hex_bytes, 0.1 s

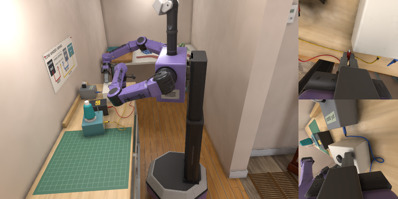R -384 668 1494, 1 70 -71, -2 71 70, 0. L -229 717 1337, 0 100 0, -14 0 99, 11. Base. Camera 770, -3 50 87, 100 5 0

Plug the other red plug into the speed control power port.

800800800800800800FEC800800800800800800FEA800800800
